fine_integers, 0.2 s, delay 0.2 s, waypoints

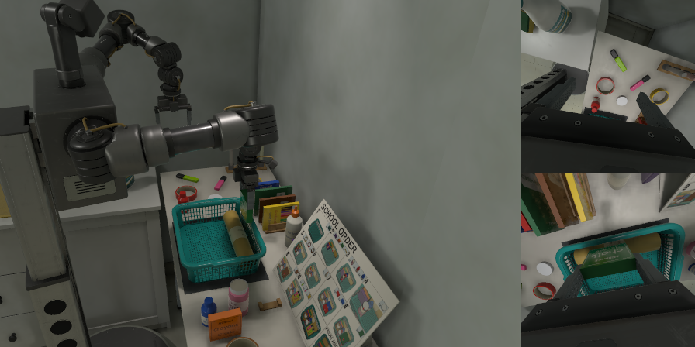R 518 -92 1035, 0 -1 -100, -14 -99 1, 86. L 401 380 1122, 0 0 -100, 100 -10 0, 110. Base. Camera 37 -1157 1820, 38 77 -51, 91 -42 4
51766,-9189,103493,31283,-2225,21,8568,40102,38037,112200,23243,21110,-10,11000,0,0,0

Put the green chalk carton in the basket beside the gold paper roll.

46457,-1974,100113,31297,-2190,24,7585,40059,37949,112156,23242,21106,-3,11000,2,1,4
